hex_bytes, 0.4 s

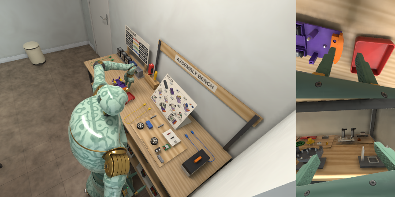R 56 1299 351, 82 7 56, 56 -19 -80, 110. L -103 1091 1144, -17 98 -9, 56 2 -83, 41. Base. Camera 2033, 7 74 67, 100 -9 0

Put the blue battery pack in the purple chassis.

8008008008008008000007FBC7A7A48CDAD48343FF800800800
